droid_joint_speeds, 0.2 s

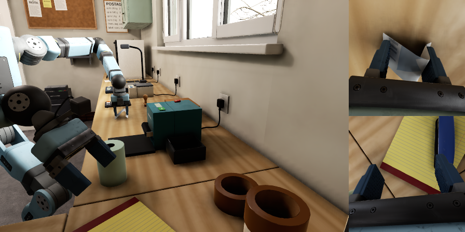R joints 76 16 -78 63 -130 53 37, 856 -73 928, 67 21 -72, 30 -96 0, 85. L joints 31 95 -61 122 77 -63 -16, 358 535 807, 0 0 -100, 74 68 0, 51. Torso joints 231. Camera 1165 -309 1153, -46 83 -31, 88 48 -1

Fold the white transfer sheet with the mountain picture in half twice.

[0.00, 0.00, 0.00, 0.00, 0.00, 0.00, 0.00, 0.10, 0.00, 0.00, 0.00, -0.01, 0.01, 0.00, -0.01, 0.57, 0.000]
